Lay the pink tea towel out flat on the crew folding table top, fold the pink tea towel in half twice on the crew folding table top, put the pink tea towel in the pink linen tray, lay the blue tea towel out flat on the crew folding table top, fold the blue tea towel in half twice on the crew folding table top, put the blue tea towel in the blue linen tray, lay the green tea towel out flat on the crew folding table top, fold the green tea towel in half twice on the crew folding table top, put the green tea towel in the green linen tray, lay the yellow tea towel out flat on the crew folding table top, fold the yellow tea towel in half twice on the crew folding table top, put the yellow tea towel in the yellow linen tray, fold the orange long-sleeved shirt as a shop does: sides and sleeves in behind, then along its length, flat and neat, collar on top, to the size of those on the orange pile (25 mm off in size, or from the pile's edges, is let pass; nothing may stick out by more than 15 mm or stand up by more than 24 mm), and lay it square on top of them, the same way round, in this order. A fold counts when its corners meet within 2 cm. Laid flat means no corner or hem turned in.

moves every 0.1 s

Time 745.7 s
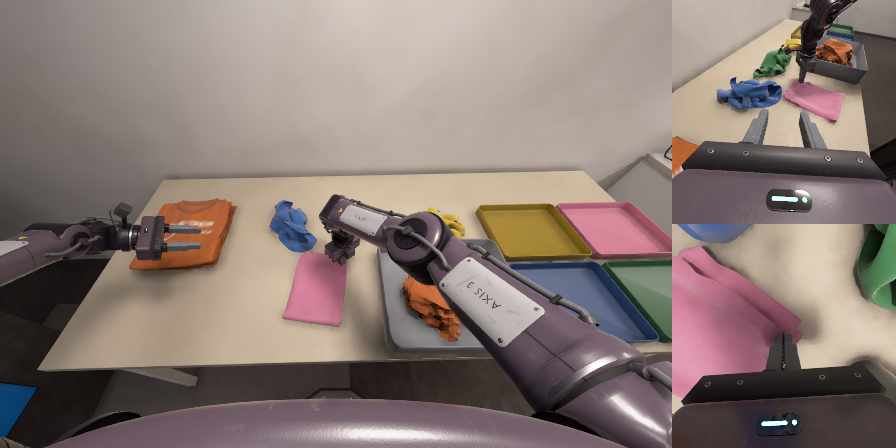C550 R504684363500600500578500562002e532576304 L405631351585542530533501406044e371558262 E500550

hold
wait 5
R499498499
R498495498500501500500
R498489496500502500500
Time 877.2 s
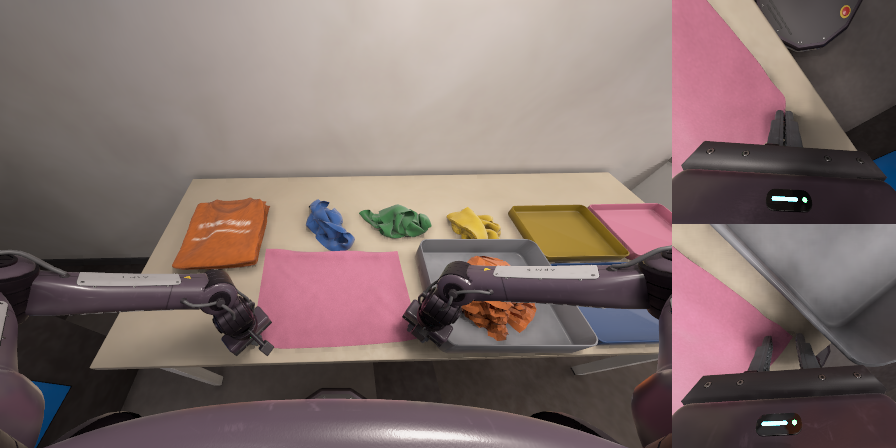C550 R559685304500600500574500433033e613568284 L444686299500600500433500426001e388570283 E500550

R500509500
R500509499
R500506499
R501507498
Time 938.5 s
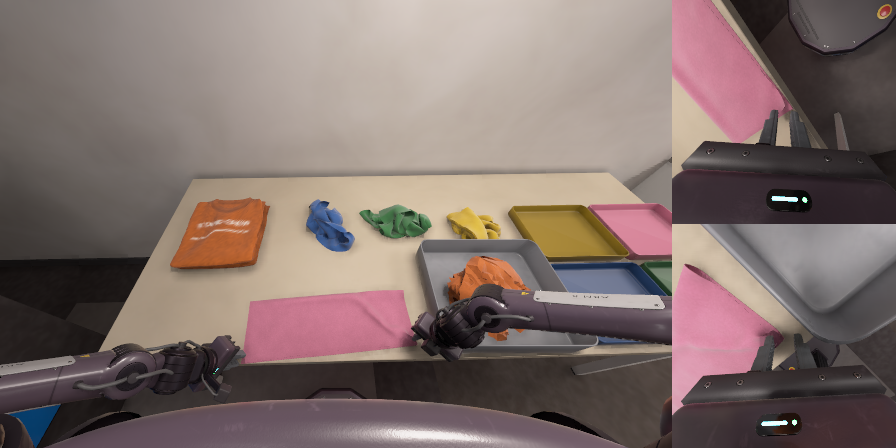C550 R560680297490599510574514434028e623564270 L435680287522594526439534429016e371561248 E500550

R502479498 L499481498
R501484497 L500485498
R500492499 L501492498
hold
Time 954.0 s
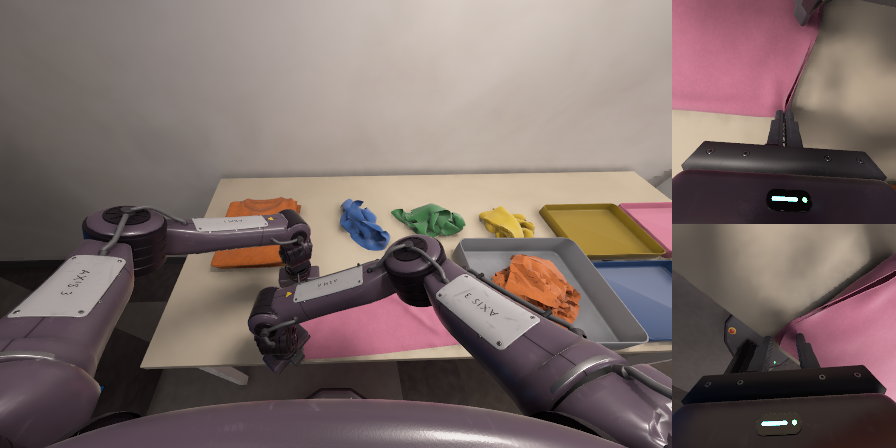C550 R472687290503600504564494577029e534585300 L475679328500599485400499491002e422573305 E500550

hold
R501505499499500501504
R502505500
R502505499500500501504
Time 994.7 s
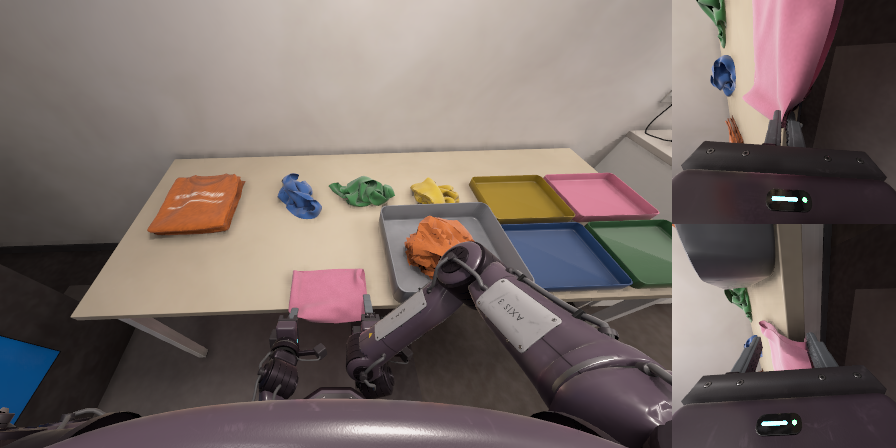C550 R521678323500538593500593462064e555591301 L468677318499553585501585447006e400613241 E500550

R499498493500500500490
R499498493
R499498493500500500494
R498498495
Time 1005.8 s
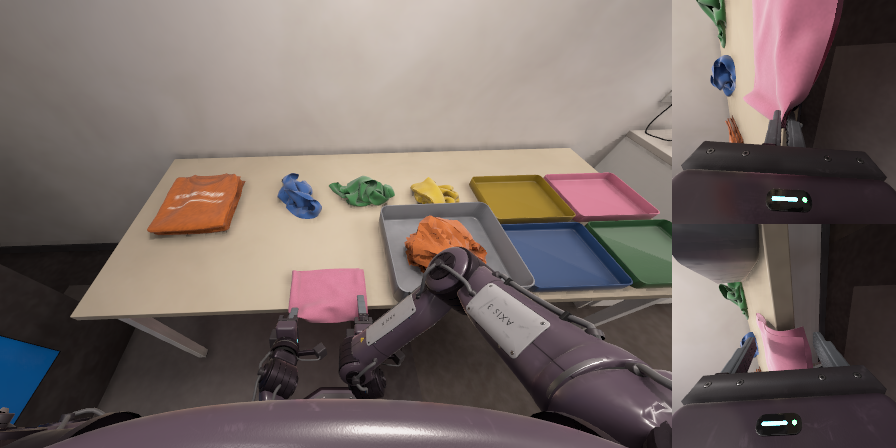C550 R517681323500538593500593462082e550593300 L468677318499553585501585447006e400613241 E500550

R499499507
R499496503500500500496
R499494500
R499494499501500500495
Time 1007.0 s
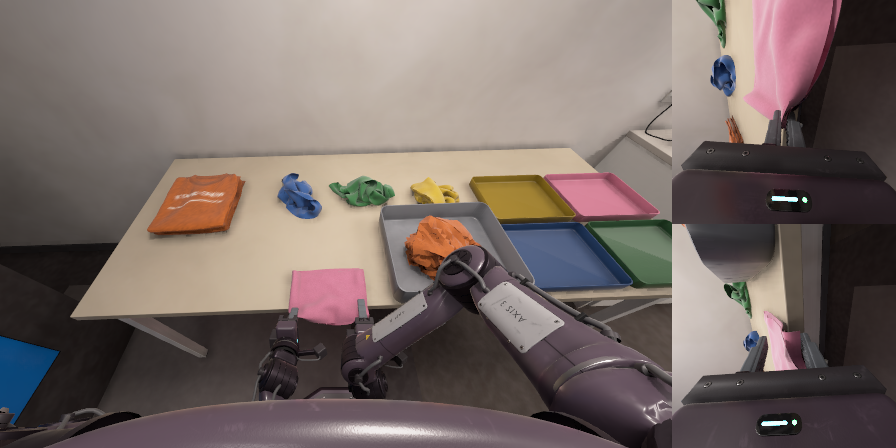C550 R517676320500538592500592462040e556592300 L468677318499553585501585447006e400613241 E500550

R499498495
R498498496
hold
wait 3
R499501498500500500503
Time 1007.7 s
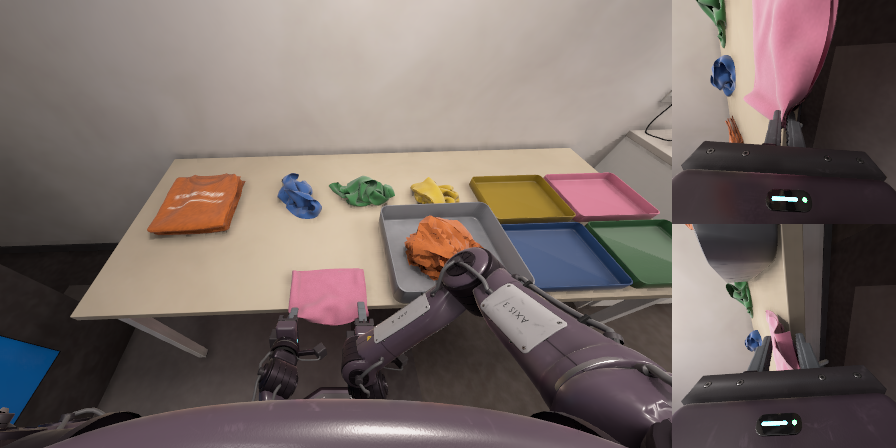C550 R517675319500537593500593463034e557593300 L468677318499553585501585447006e400613241 E500550

R499501497500500500497
R499501496
R500501495500500500494
R500502495
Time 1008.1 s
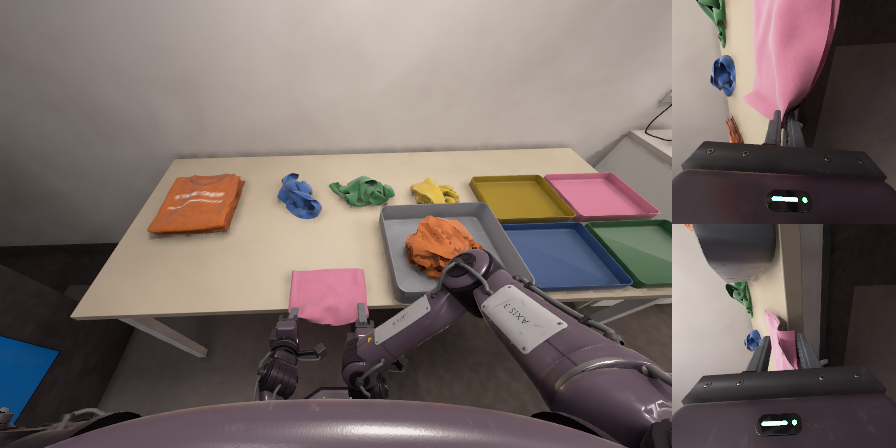C550 R517675318500538593500593462031e558594299 L468677318499553585501585447006e400613241 E500550

R499502495500500500494
R499501496
R499500496500500500495
R499501496
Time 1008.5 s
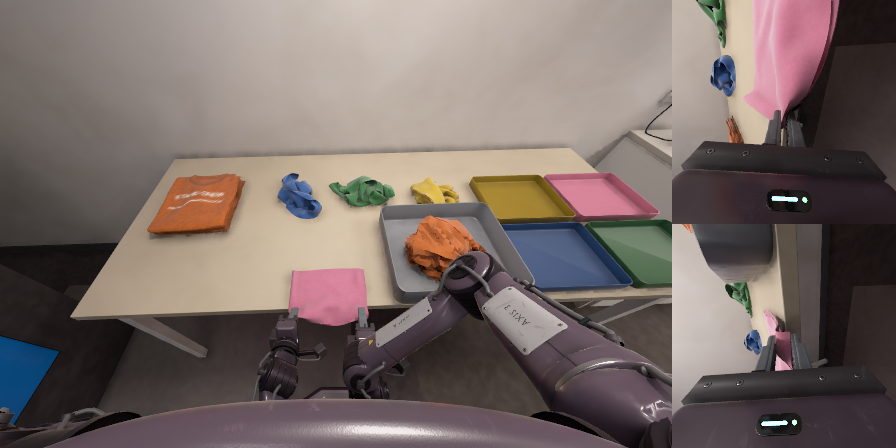C550 R517676316500538593500593462021e558594298 L468677318499553585501585447006e400613241 E500550

R499501496500500500496
R499501497
R498501497
R498501498500500500497
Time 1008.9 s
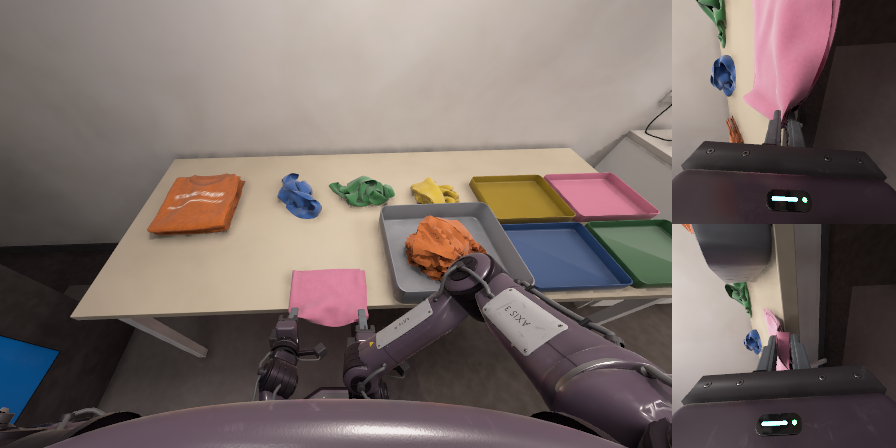C550 R517676316500538592500592462018e558595298 L468677318499553585501585447006e400613241 E500550

R499501499501500500497
R499500499
hold
hold
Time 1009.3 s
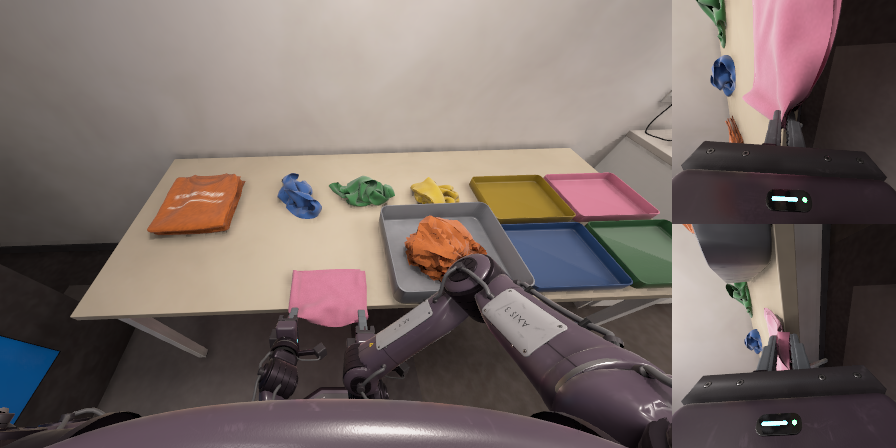C550 R517676315500537593500593463018e558595298 L468677318499553585501585447006e400613241 E500550

R499501499
hold
R499501499500500500496
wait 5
R499501499500500499504
hold
R499501499500500500500
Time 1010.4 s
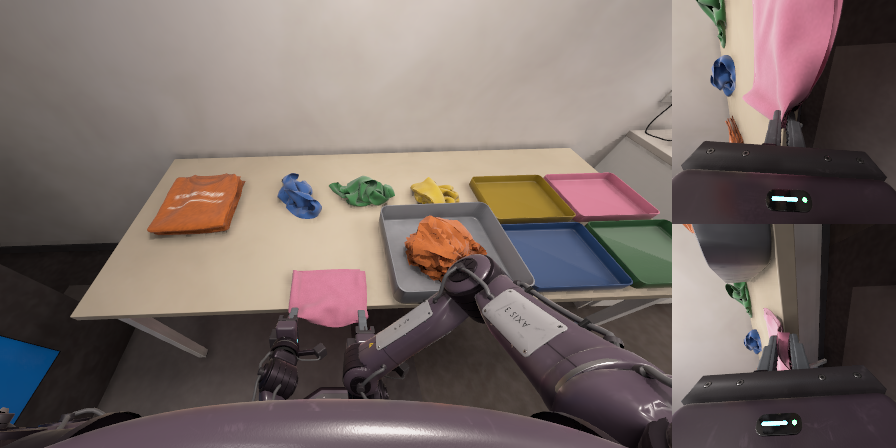C550 R517676315500538593500593462017e558595298 L468677318499553585501585447006e400613241 E500550

R499501499500500500490
hold
R499502499500500500492
hold
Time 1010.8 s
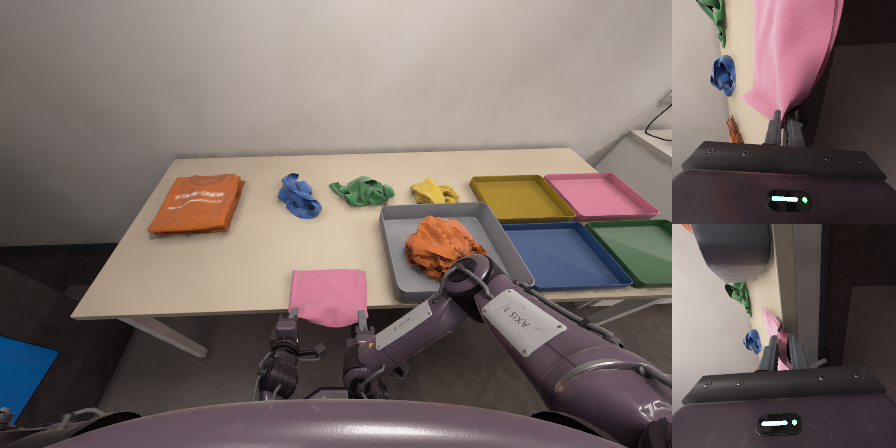C550 R517676315500538593500593462015e558595298 L468677318499553585501585447006e400613241 E500550

R499501498
hold
hold
R499501499
R499502499
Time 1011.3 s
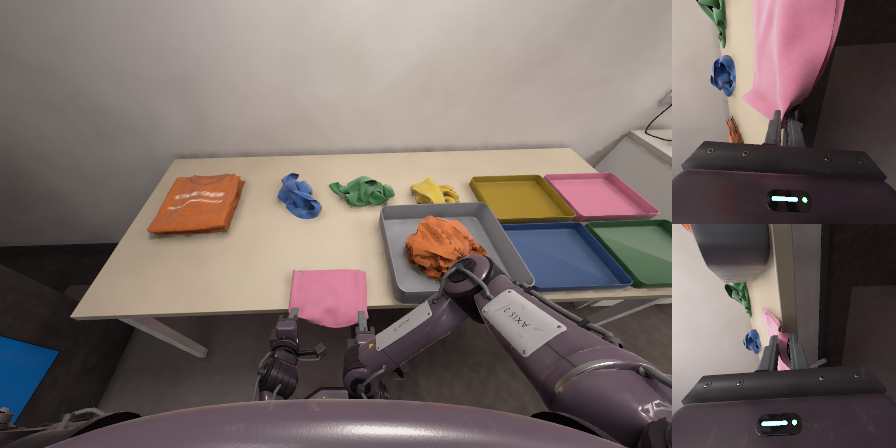C550 R517676315500538593500593462015e558596298 L468677318499553585501585447006e400613241 E500550

hold
hold
R499501499
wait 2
R499500500e505499500 L499500500
R498499501 L499499501
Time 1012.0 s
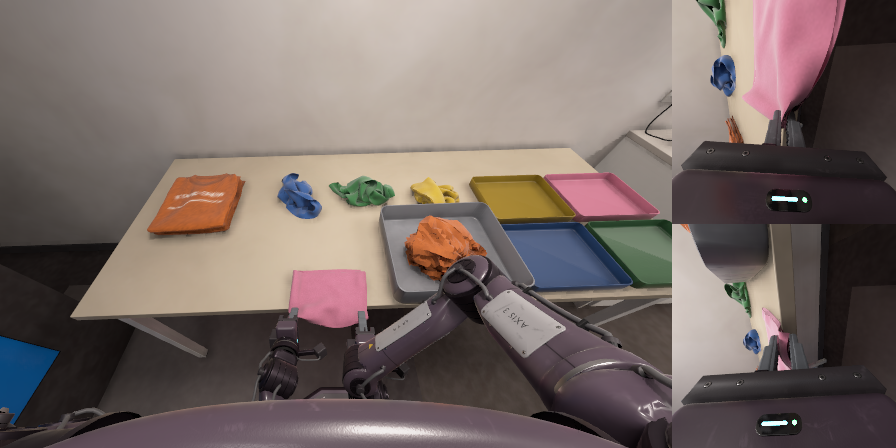C550 R517677315500538593500593462015e558596297 L468677318499553585501585447006e400613241 E500550

R499496503499500500500 L499497502
R499494505 L499494503
R499494507499500500500 L499492504
R499494507499500500500 L499492504
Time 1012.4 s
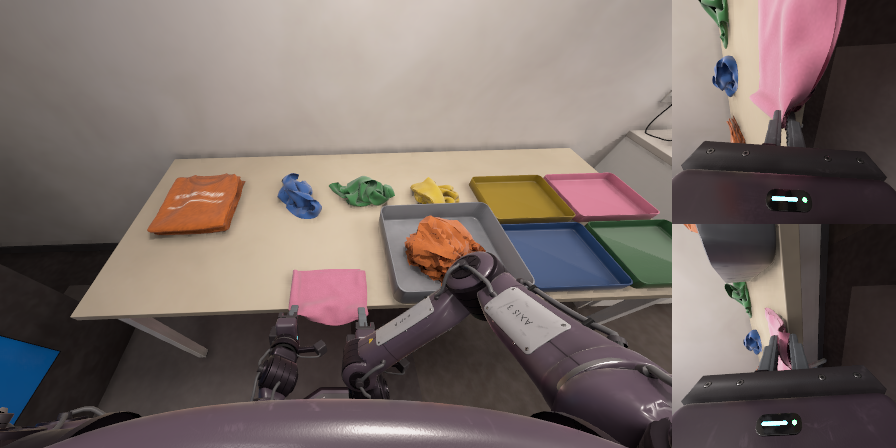C550 R517674317500539592500592461015e559594299 L468674319500553585501585447006e399613242 E500550

R499492507498500500500 L499492505
R499491508498500500500 L499491506
R500490508497500500500 L500490506
R500489508497500500500 L500489507
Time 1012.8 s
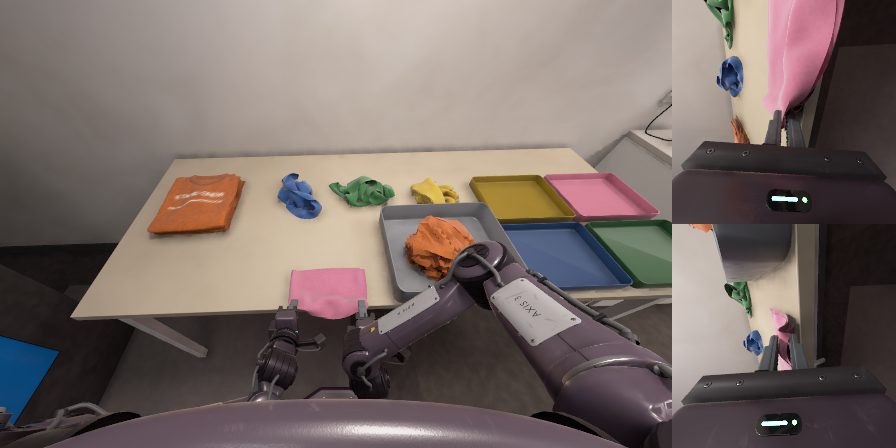C550 R517670321500543590500590457015e562589301 L469670321499553585501585447006e398612243 E500550

R499487509497501500500 L499488508
R499487508496501500500 L498488508
R499488508496500500500 L498489508
R499489507497500500500 L498490507
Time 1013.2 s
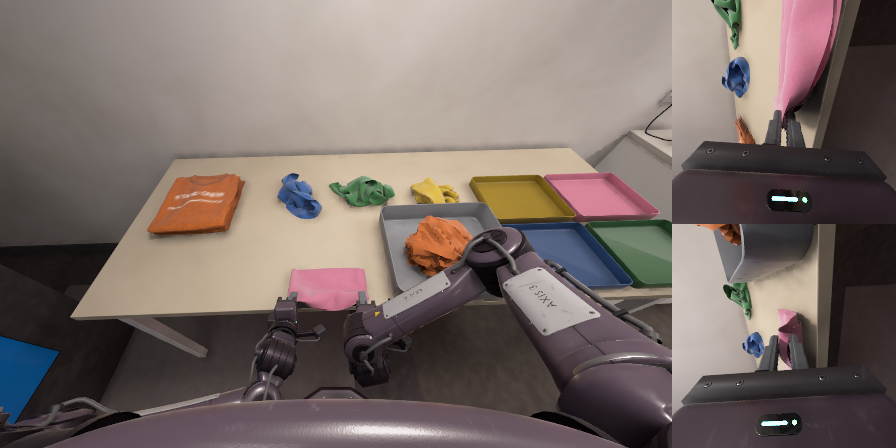C550 R517665324500547588500588453015e565583304 L468665325499553585501585447006e397611244 E500550

R499492505498500500500 L498493505
R499495502499500500500 L498496503
hold
hold
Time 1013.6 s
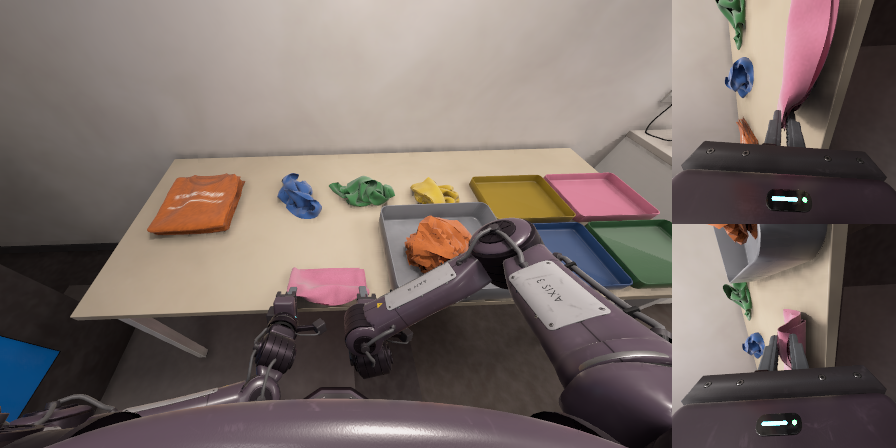C550 R517662327500550587500587450015e566580305 L468662327499553585501585447006e396610245 E500550

hold
hold
R498500499
hold
hold
R498500498
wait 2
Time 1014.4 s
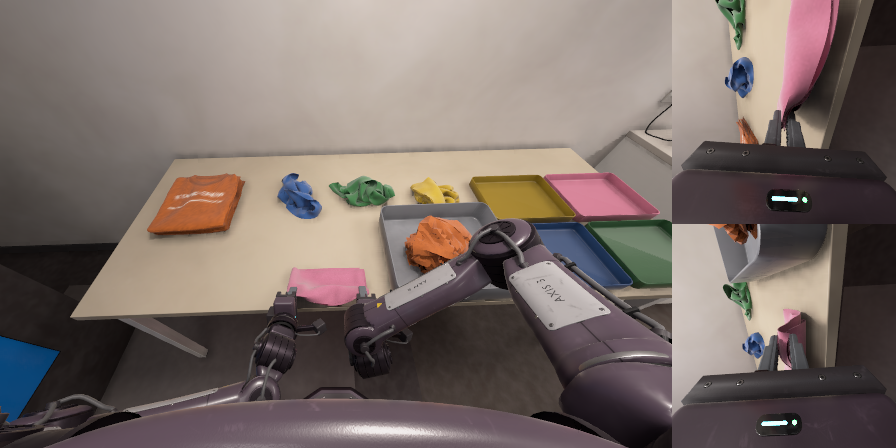C550 R517662327500550587500587450015e566580305 L468662327499553585501585447006e396610245 E500550

hold
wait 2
Le506504506
Le504501516
Le503498524
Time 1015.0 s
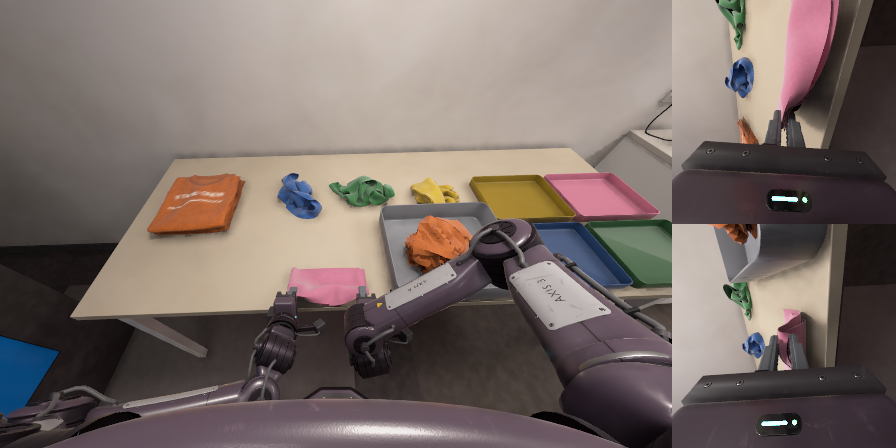C550 R517662327500550587500587450015e566580305 L468662327500553585501585447006e396610248 E500550

Le504496527
Le505496528
Le506496528
L499501500e507495528
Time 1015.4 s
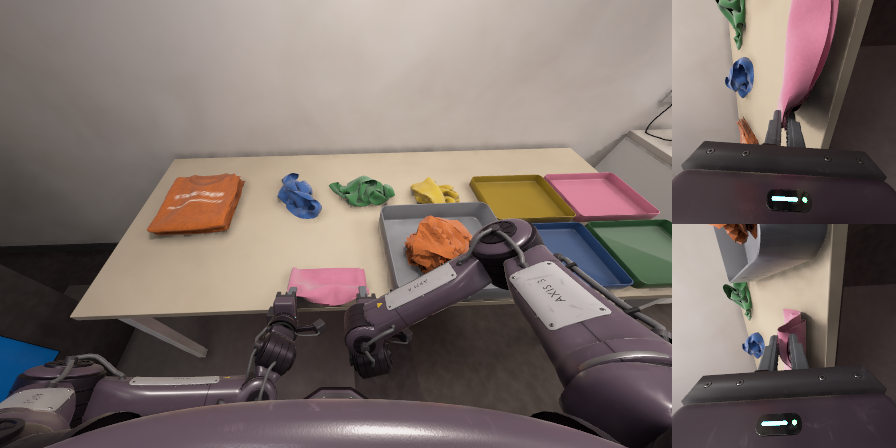C550 R517662327500550587500587450015e566580305 L468662327499553585501585447006e395606258 E500550

Le508494528
R498499499 L499500500e508496522
R498496500499500500500 L498497501e506500510
R499492502 L498493503e504502502
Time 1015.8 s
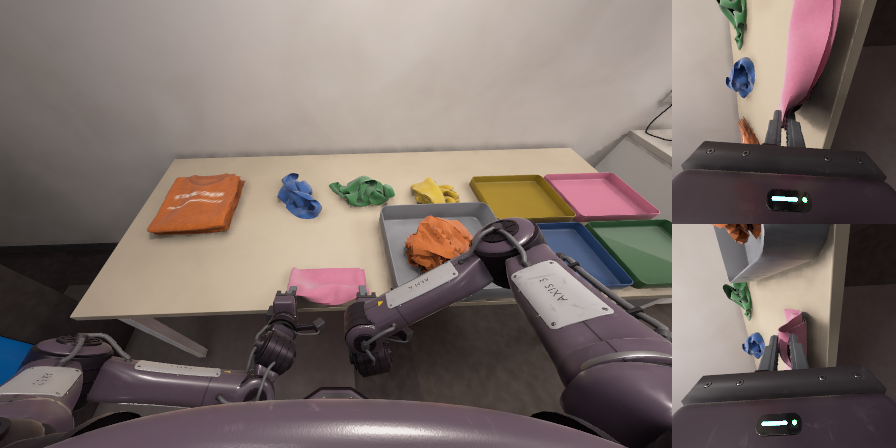C550 R517661327500551586500586449015e567580305 L468661327499553585501585447006e395603266 E500550

R498486505 L497487505
R498482507 L497483507
R499480508499500500500e516477504 L498481508
R499479508e518475504 L498480508
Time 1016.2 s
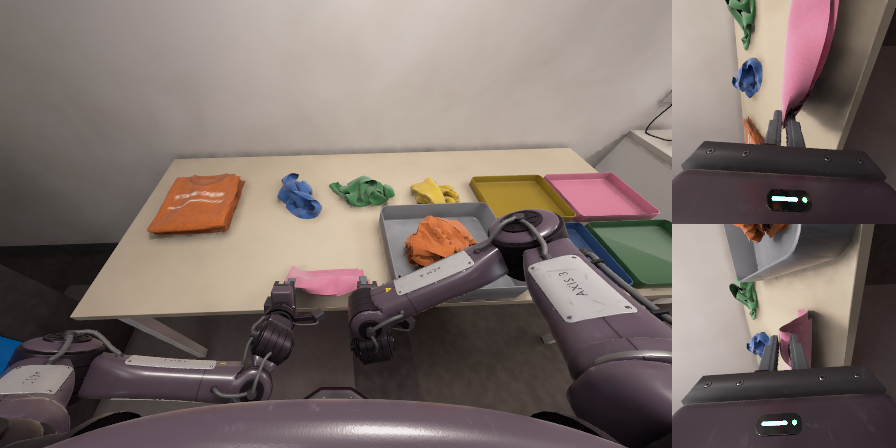C550 R518653331500552586500586448015e572575306 L468653330500553585501585447006e393600266 E500550

R499479507499500500500e518477502 L498479509
R499479505 L498480509
R498478505 L498480508
R498478505499500500500 L497479508
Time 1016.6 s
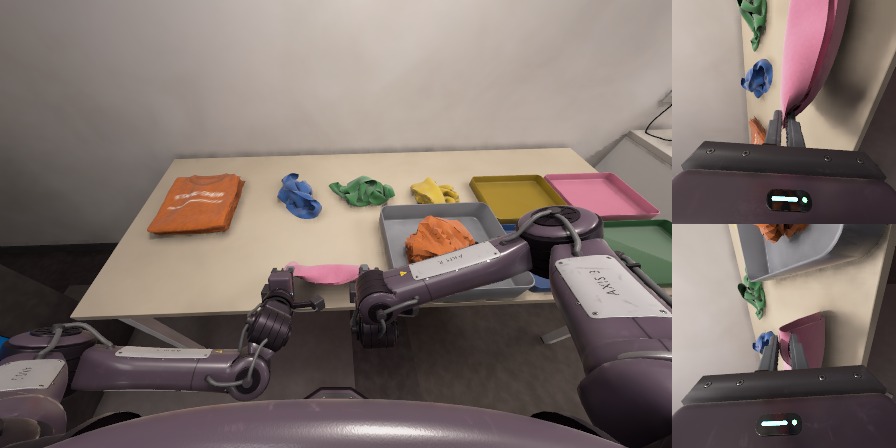C550 R518644335500553585500585447015e579572305 L468643334500553585501585447006e391598268 E500550

R497476504498500500500e525487493 L496478508499500500500
R496474503e530494487 L496477508
R496473502499500500500e531505481 L496477507498499500500
R495472502498499500500e528515476 L496476507498499500500
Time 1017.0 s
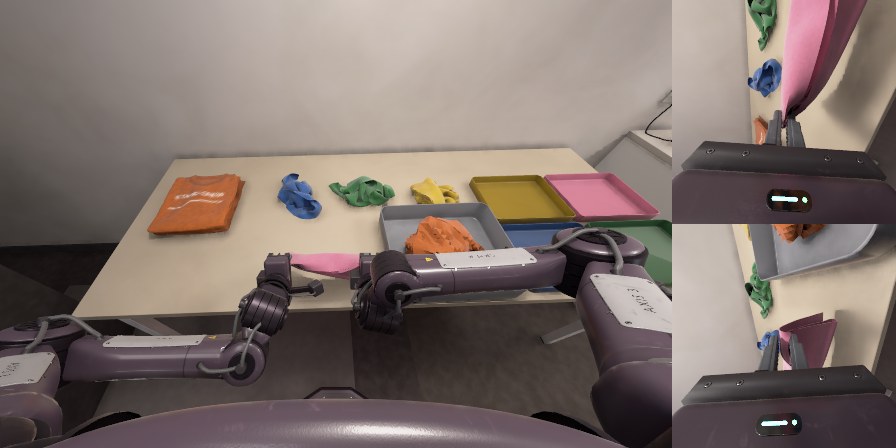C550 R518633337500556583500583444015e590576298 L468633337499555583501583445006e389595270 E500550

R495473504e524525471 L496476507498500500500
R495473505499500500500e517533466 L495477507498500501500
R496473504499500500500e509538462 L494478508498499500500e509489524
R496472504499500500500e500540460 L495478509498499500500
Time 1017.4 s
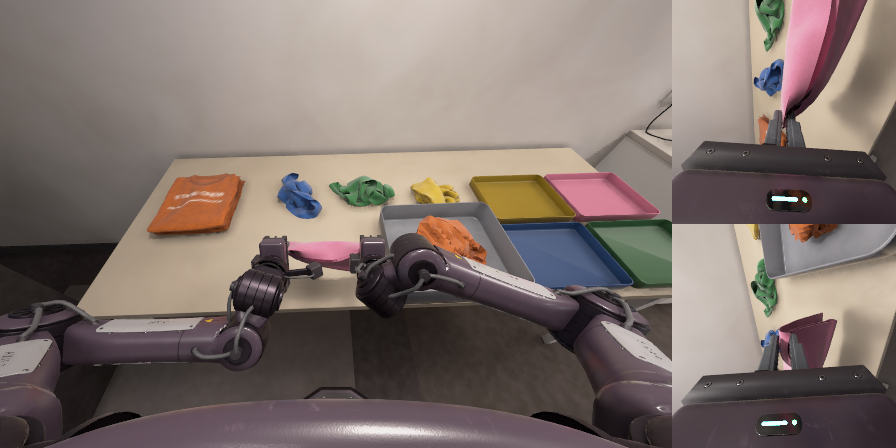C550 R517623339499559581500581441015e595594282 L467622338499558582501582442006e389591274 E500550

R496470504499500500500e488543458 L495479509498500500500
R498471504e476541460 L497478508498500499500
R499474504500501499500e469534467 L496480506498500499500
R500479504499501499500e471525475 L496481507498501500500e504494511
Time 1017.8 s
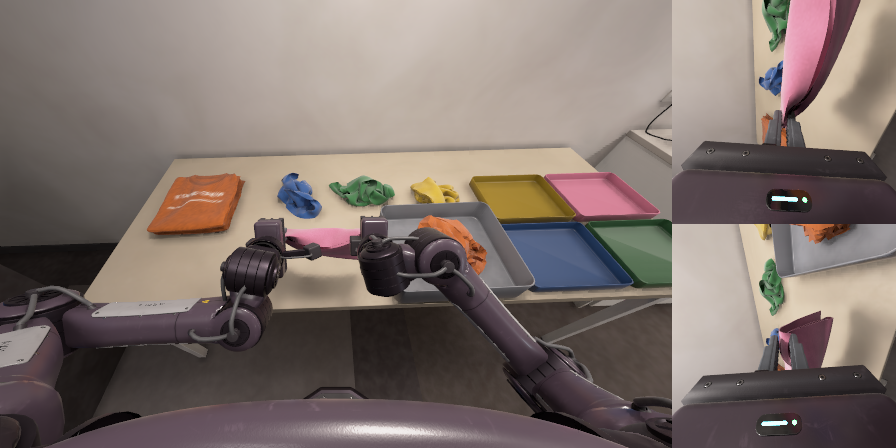C550 R517610342500561579500579439015e581613266 L467611341499560580501580440006e390588278 E500550

R500487503e483513483 L497488505e504499505
R500493501e495505490 L496493503e503497506
Re502502493
L497500502
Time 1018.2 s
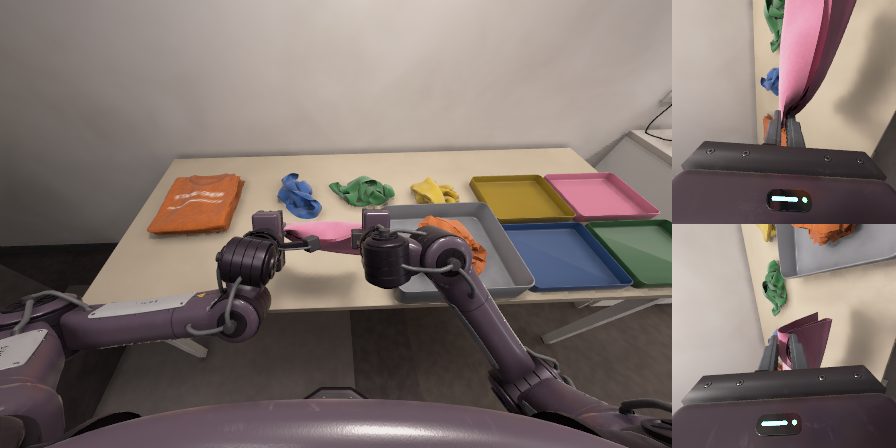C550 R518607343500561579500579439015e576617263 L467608342499561579500579439006e390590277 E500550

hold
hold
hold
hold
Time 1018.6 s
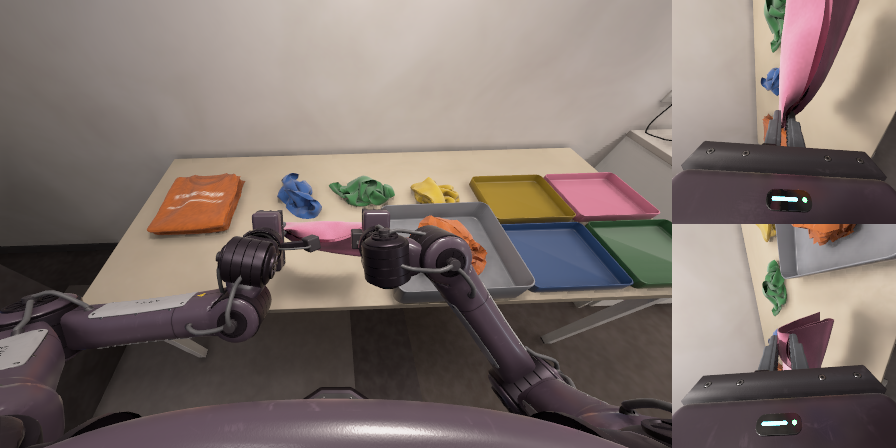C550 R518607343500561579500579439015e576617263 L467607342499561579501579439006e391590277 E500550

R497502500 L496502501
hold
hold
hold
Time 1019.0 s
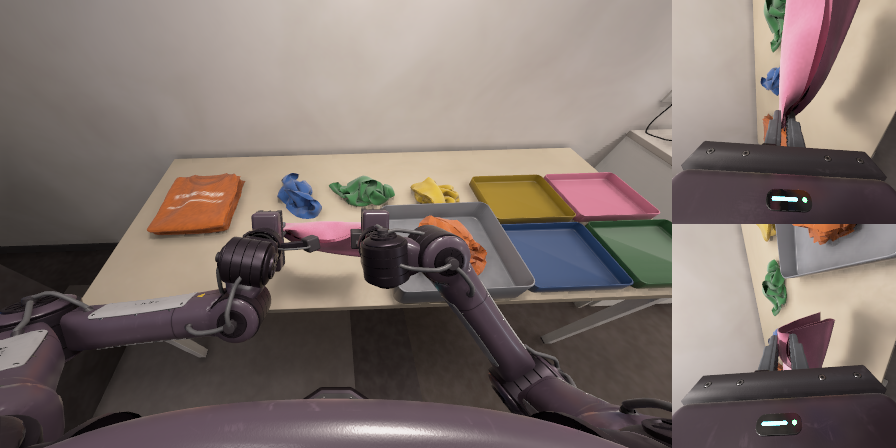C550 R518608343500561579500579439015e576617264 L467608342499561579500579439006e390590277 E500550

hold
E491500
E467501
E433502
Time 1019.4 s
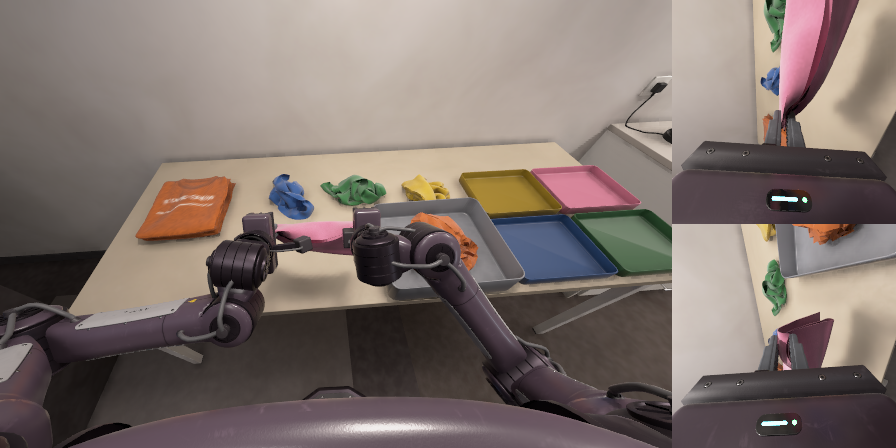C550 R509608344494561579505579439015e573617269 L459608339493561579505579439006e387590269 E496550

E401504
E378505
E370505
E378505
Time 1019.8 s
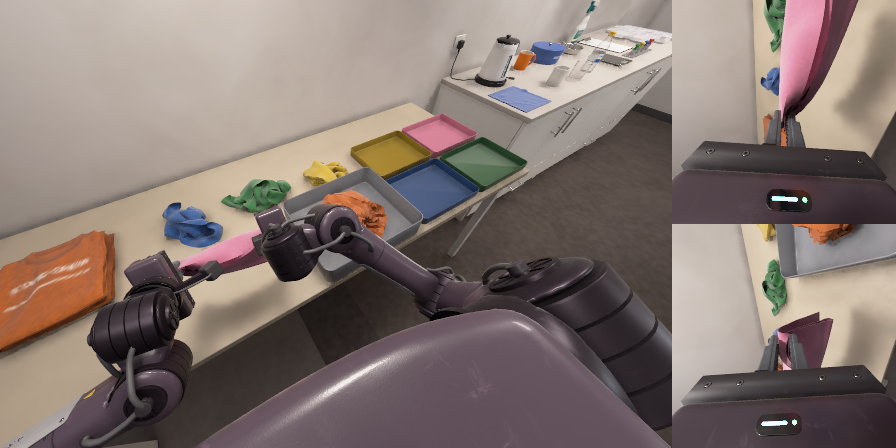C551 R454607334456561566534579449015e546616301 L413607305455561565534579449006e385589209 E466551

E402504
E437503
hold
hold
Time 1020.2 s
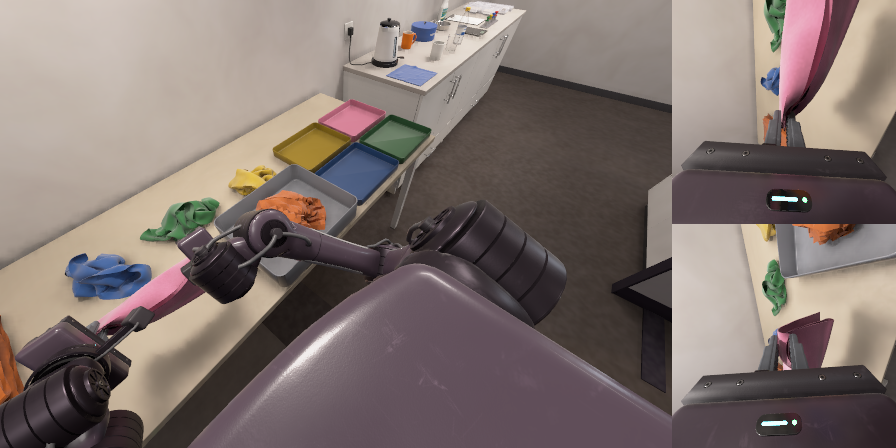C552 R429607318440561551547579460015e527616311 L397607279439561551547579460006e396589179 E451552

hold
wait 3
E501500
E514499
E540498
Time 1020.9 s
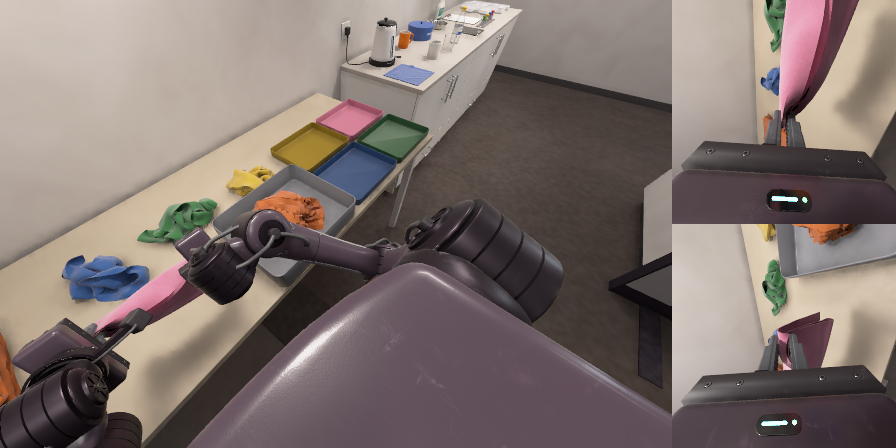C552 R429607318440561551547579460015e527616311 L397607279439561551547579460006e396589179 E451552

E574497
E605496
E624495
E629495
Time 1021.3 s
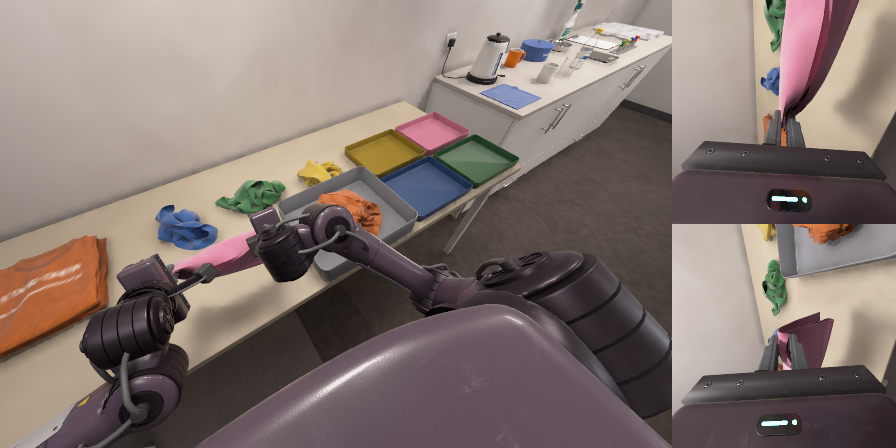C551 R466607339464561570528579445015e554616295 L422607315463561570528579446006e383589222 E473551

E618495
E592496
E556498
hold
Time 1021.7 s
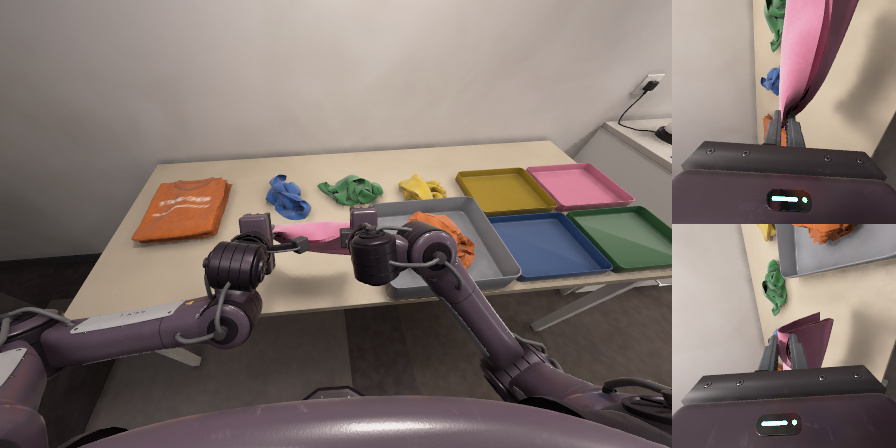C550 R514608343497561579502579439015e575617266 L464608341496561579502579439006e389590273 E498550

hold
hold
hold
hold
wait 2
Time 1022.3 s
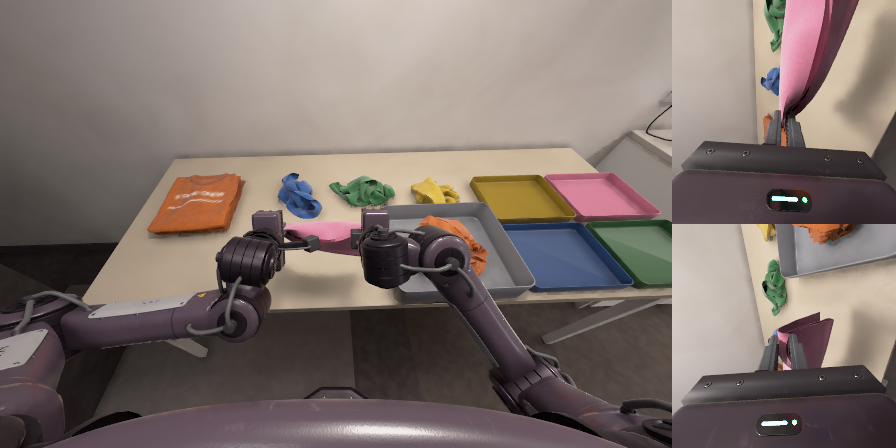C550 R518608343500561579500579439015e576617264 L467608342499561579500579439006e390590277 E500550

B500497500
B500492500
B500485500
B500479500
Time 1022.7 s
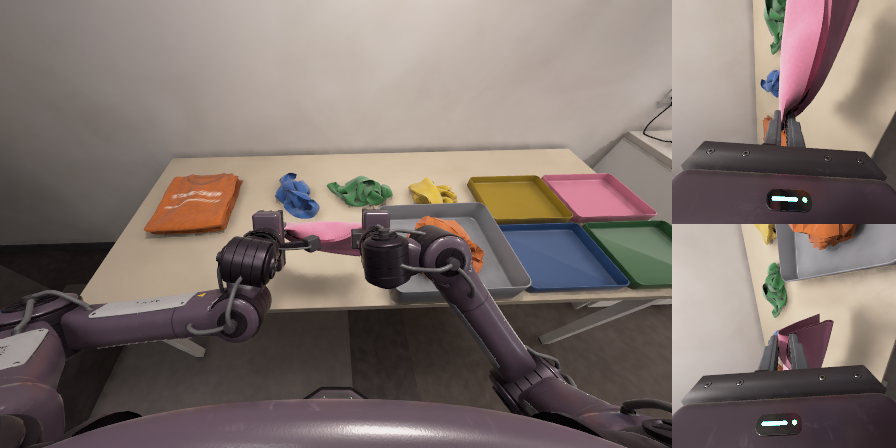C550 R518608343500561579500579439015e577617263 L468608342499561579501579439006e392590277 E500550

B500473500
B500468499
L497501500 B500463499
B500458500
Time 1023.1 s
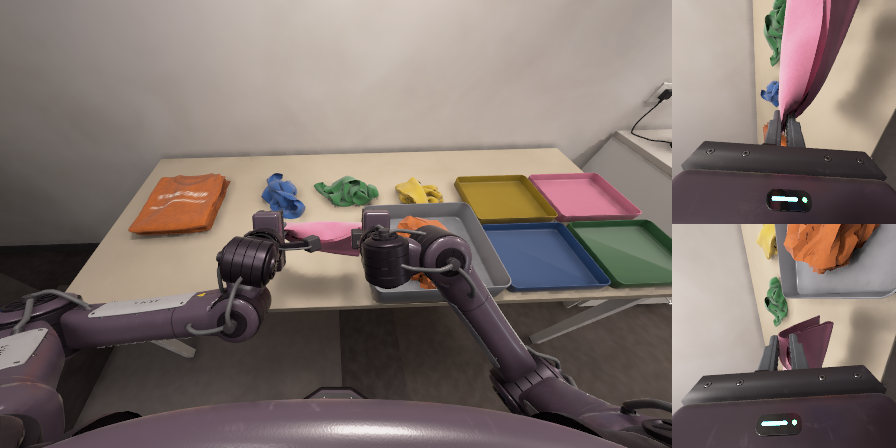C550 R518608343500561579500579439015e577617263 L468608342499561579500579439006e391589277 E500550

L498501501 B500453500
B500449499
B501445499
B501442500
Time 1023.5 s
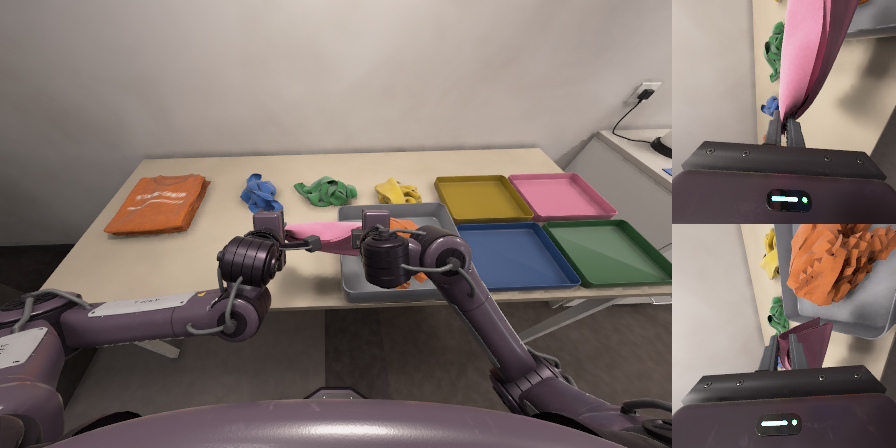C550 R518608343500561579500579439015e577617264 L468607342499561579500579439006e391589278 E500550

B500439500
R498501499 B500437499
B500435499
L497501501 B500434499
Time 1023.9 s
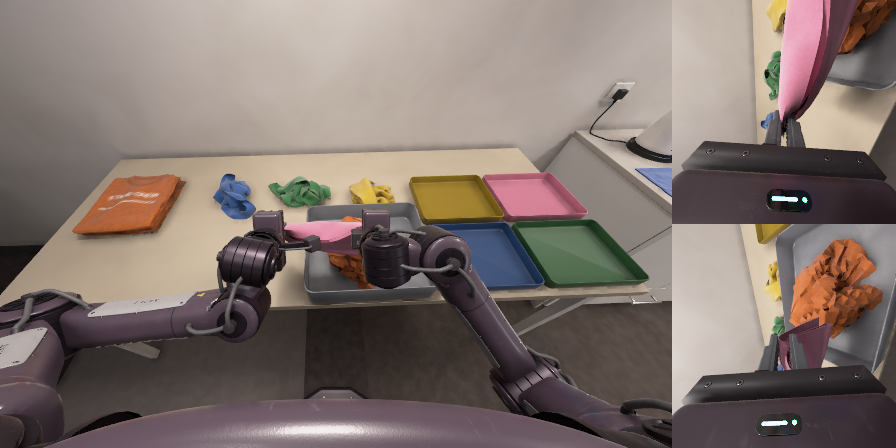C550 R519608343500561579500579439015e574616263 L468608342499561579501579439006e388589277 E500550

B500434500
L504499499 B500434500
B500433499
B501432499
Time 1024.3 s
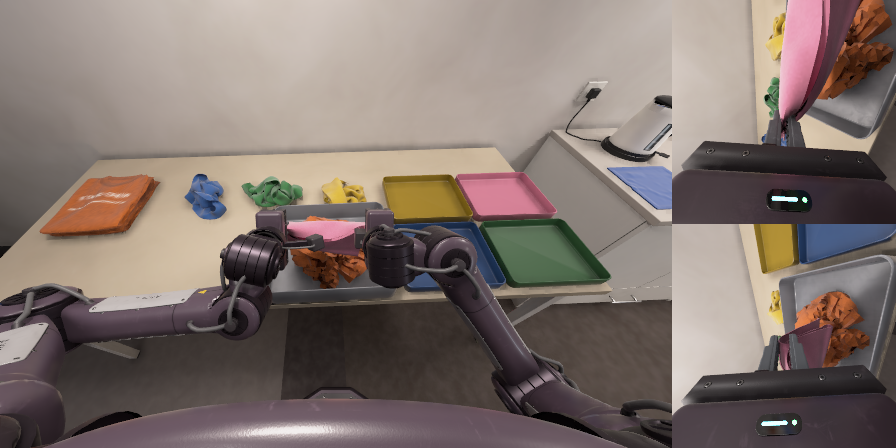C550 R519607343500561579500579439015e577616262 L469607342499561579500579439006e391587279 E500550

L491501499 B501435500
B500438500
B500442499
B500444499
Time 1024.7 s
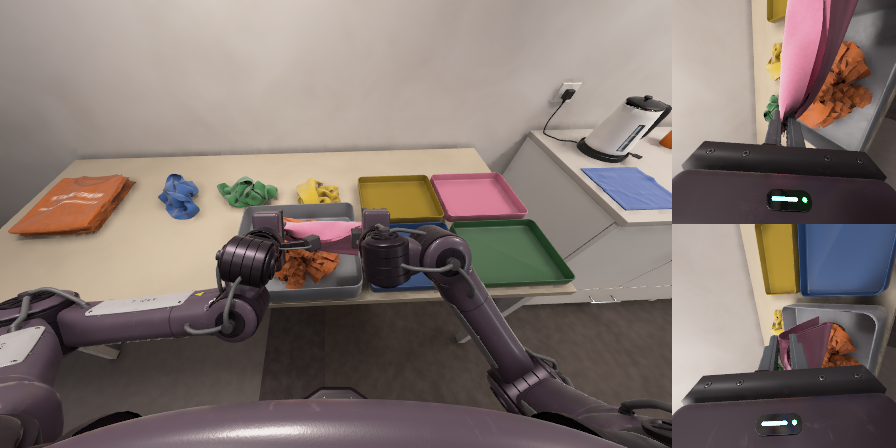C550 R518607343500561579500579439015e576617263 L468607341499561579501579439006e391588278 E500550

B500446499
B500450500
B500455500
L495501501 B500460500
